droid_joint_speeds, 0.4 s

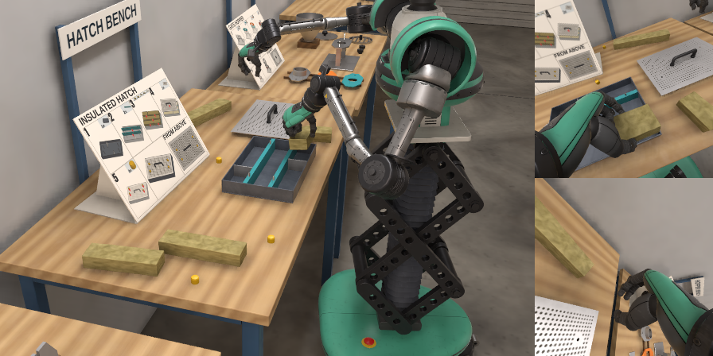R joints 44 71 -47 104 29 -84 55, 492 -477 137, -14 -35 -93, 85 -52 7, 26, tips 15 26 124, 24 67 125, 7 67 125, -10 40 66, -21 39 59. L joints 24 28 -51 132 25 -86 60, 323 -34 100, -22 -31 -92, -96 23 15, 32, tips 15 -14 124, 15 -78 125, 6 -45 63, -10 -42 56, -22 -42 51. Torso joints 306. Base. Camera 385 1581 831, 2 -88 -48, -100 -3 1

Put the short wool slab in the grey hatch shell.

[0.00, 0.00, 0.00, 0.00, 0.00, 0.00, 0.00, 0.73, 0.000, 0.000, 0.000, 0.000, 0.000, 0.000, 0.000, 0.000, 0.000, 0.000, 0.000, 0.000, 0.000, 0.000, 0.000, -0.02, 0.00, -0.03, -0.01, -0.06, 0.03, 0.00, 0.82, 0.000, 0.000, 0.000, 0.000, 0.000, 0.000, 0.000, 0.000, 0.000, 0.000, 0.000, 0.000, 0.000, 0.000, 0.000, 0.000, 0.000, 0.000, 0.000]
